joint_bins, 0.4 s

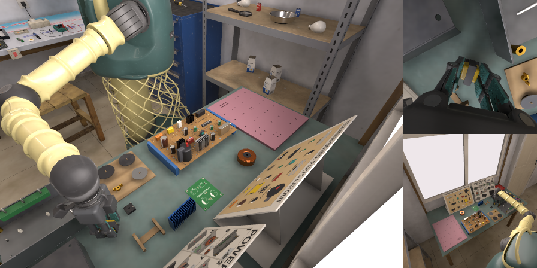R joints 120 116 69 88 75 96 -42, 322 -976 33, 0 0 -100, -28 96 0, 33. Torso joints 578. Base. Camera 644 -1177 629, -18 71 -68, 97 24 0

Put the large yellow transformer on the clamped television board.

128 127 141 132 128 142 129 54 128 128 128 128
